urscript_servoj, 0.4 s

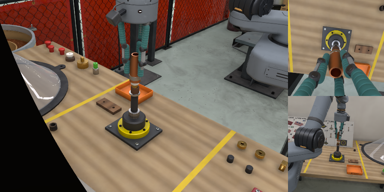R joints -18 -44 32 82 -22 77 90, 403 410 222, 0 0 -100, 77 64 0, 30. Torso joints 781. Base. Camera 55 963 558, 42 -73 -55, -85 -52 4
servoj([-0.3086, -0.7712, 0.5653, 1.4350, -0.3795, 1.3467, 1.5769])
rq_move(195)
set_torso([0.781])
set_base([0.000, 0.000, 0.0000])

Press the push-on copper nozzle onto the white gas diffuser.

servoj([-0.2998, -0.7826, 0.5802, 1.4547, -0.3631, 1.3026, 1.5942])
rq_move(253)
set_base([0.000, 0.000, -0.0001])
